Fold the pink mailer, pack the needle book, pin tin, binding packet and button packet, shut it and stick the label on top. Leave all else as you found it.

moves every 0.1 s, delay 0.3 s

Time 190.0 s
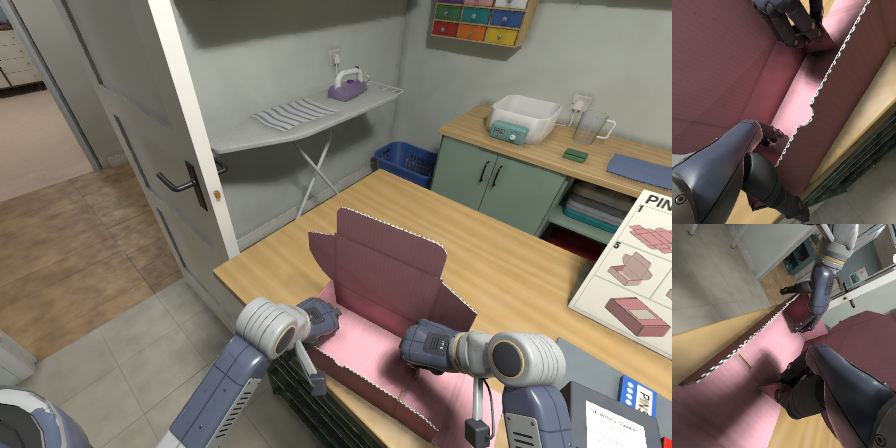C540 R541648322513595527411500545000t514538623i521550625m504551623r487552622l471551610e560638235 L490653336477596518424494436096t515513623i521395625m504394625r487393621l469394601e438636258 E514540

Lt500499500l498504502
L500500500l500504502
Lt500498500l501503501
Lt500500501l501504502
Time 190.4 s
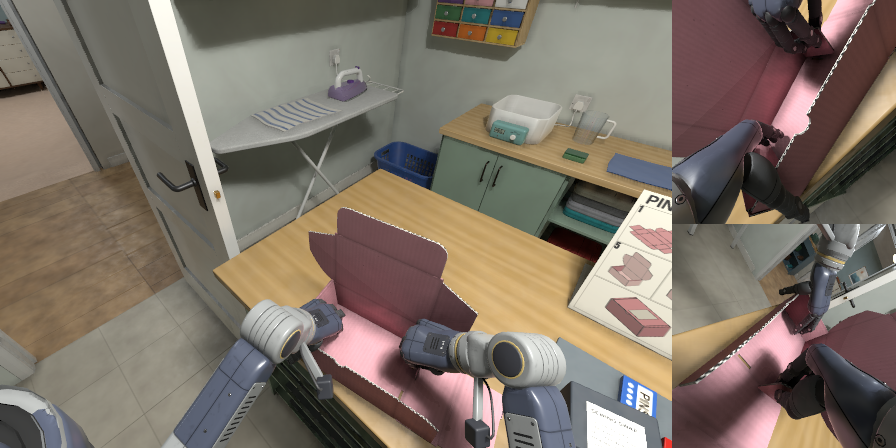C540 R541648322513595527411500545000t514538623i521550625m504551623r487552622l471551610e561638235 L491653335477596517424494435096t515513623i521395625m504394625r487393621l465399603e439637258 E514540

Ll502505502
Lt500501500l501503501
Ll502506502
Ll502506502
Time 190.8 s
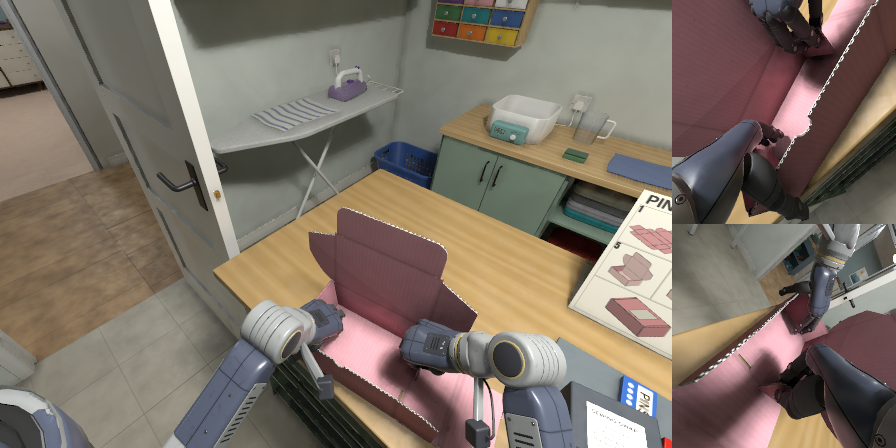C540 R541648322513595527411500545000t514538623i521550625m504551623r487552622l471551610e561638235 L491653335477596517425494435096t515512623i521395625m504394625r487393621l468401605e439637258 E514540

hold
Ll501506502
hold
Ll501504502
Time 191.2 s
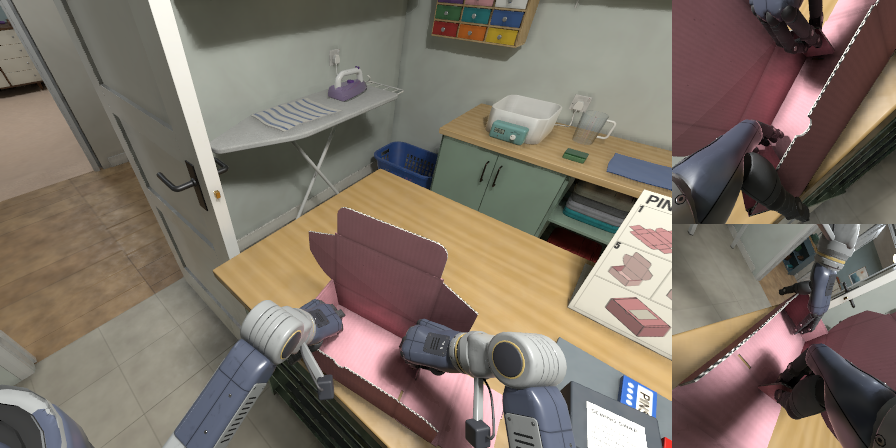C540 R541648322513595527411500545000t514538623i521550625m504551623r487552622l471551610e561638235 L491653335477596517425494434096t515513623i521395625m504394625r487393621l471406606e439637258 E514540

Ll501503501
Ll501502501
Ll501502500
Lt500499500l502500500
hold
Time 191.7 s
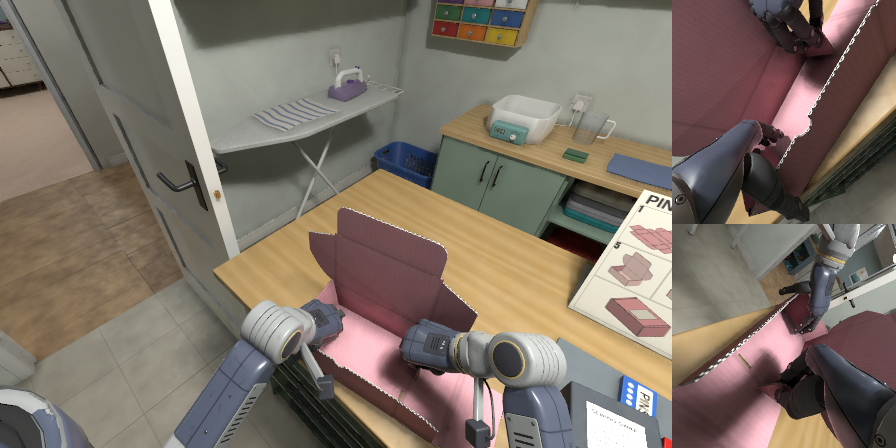C540 R541648322513595527411500545000t514538623i521550625m504551623r487552622l471551610e561638235 L491653335477596517425494434096t515513623i521395625m504394625r487393621l474410608e439637258 E514540

Lt499498500l501499499
Lt499497500
Lt500496501l499499499
Ll499497499
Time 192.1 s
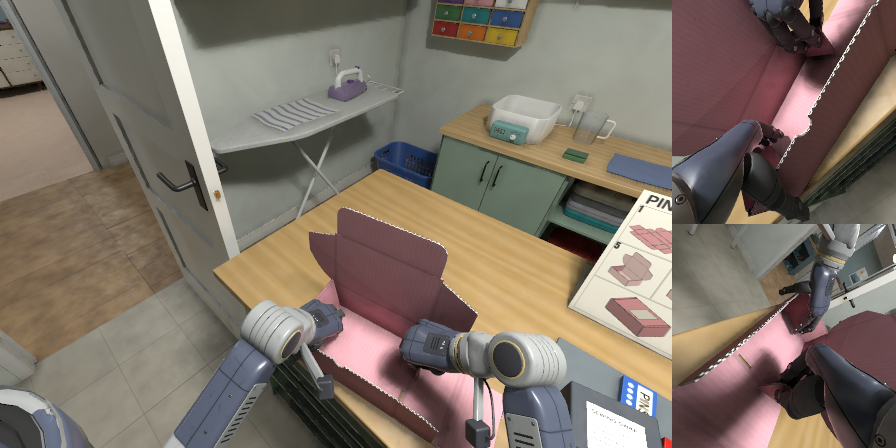C540 R541648322513595527411500545000t514538623i521550625m504551623r487552622l471551610e561638235 L491653335477596517425494434096t516512623i521395625m504394625r487393621l476409607e439637258 E514540

hold
Lt500499500l498498500
Ll498499500
hold
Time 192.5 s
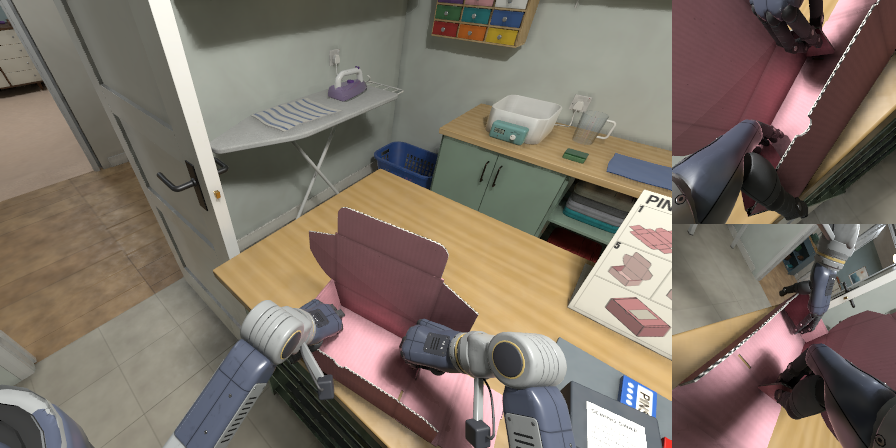C540 R541648322513595527411500545000t514538623i521550625m504551623r487552622l471551610e561638235 L491653335477596517425494434096t515508623i521395625m504394625r487393621l477407606e439637258 E514540

Ll498500500
Lt501500500
hold
Ll498500500
hold
Ll497500500
Ll497500501
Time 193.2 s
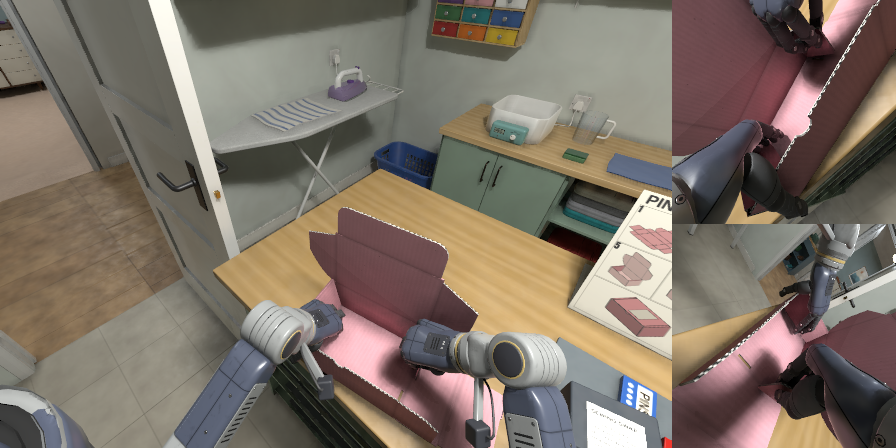C540 R541648322513595527411500545000t514538623i521550625m504551623r487552622l471551610e561638235 L491653335477596517425494434096t516508623i521395625m504394625r487393621l475406606e439637258 E514540

hold
Ll498501501
hold
hold
